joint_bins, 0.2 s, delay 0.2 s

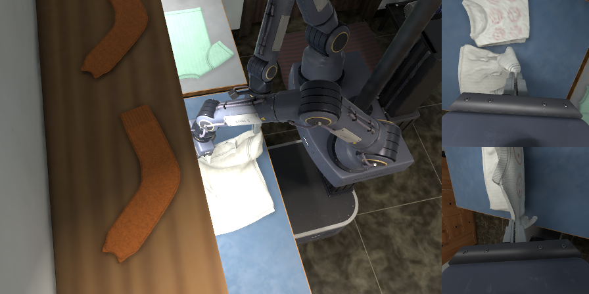R joints -18 30 6 129 -2 14 18, 344 -3 187, 10 43 -90, 12 -90 -42, 2. L joints -27 51 -9 83 -23 42 43, 565 31 187, 23 -1 -97, 12 -99 4, 4. Torso joints 578. Base. Camera 717 608 1450, -17 -41 -90, -96 27 7

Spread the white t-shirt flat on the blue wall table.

118 132 125 124 129 127 134 0 132 125 128 132 128 126 124 0 128 128 118 128
